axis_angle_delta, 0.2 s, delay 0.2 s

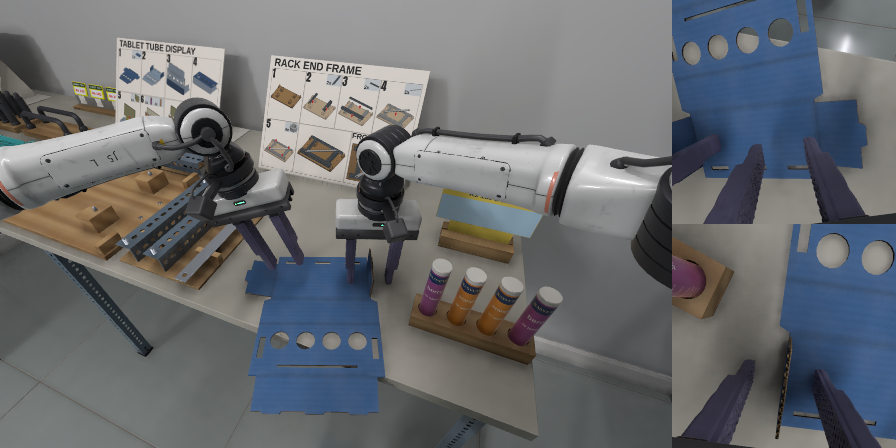R 522 37 14, 0 1 -100, -20 98 1, 60. L 488 189 62, 6 -28 -96, -19 94 -29, 42. Base. Camera 150 18 473, 73 16 -67, 22 -98 0

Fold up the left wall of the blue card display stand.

right position: -0.1 0.0 -1.0; rotation: -0.99 0.13 -0.07 0.9; gripper: 6.0
left position: 0.4 -1.2 -2.3; rotation: -0.98 -0.19 0.05 2.3; gripper: 2.9
base: 0.0 0.0 0.0
